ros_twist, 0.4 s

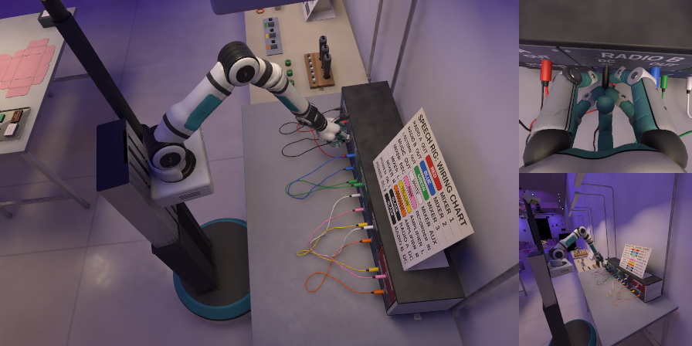R 707 87 984, 56 -6 -82, -73 -50 -47, 19, tips 0 -24 147, 23 -8 147, 3 7 142, 12 -17 93, -8 -3 143. Base. Camera 301 -763 2225, 3 54 -84, 96 -24 -13

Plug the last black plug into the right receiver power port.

twist: {linear: {x: 0.003, y: -0.001, z: 0.000}, angular: {x: 0.00, y: 0.00, z: 0.00}}
gripper: {position: 0.023}
thumb: {thumb_x: 0.000, thumb_y: 0.000, thumb_z: 0.000}
index: {index_x: 0.000, index_y: 0.000, index_z: 0.000}
middle: {middle_x: 0.017, middle_y: 0.027, middle_z: 0.008}
ring: {ring_x: 0.000, ring_y: 0.000, ring_z: 0.000}
little: {little_x: -0.035, little_y: -0.008, little_z: 0.012}
cmd_vel: {linear: {x: 0.000, y: 0.000}, angular: {z: 0.000}}
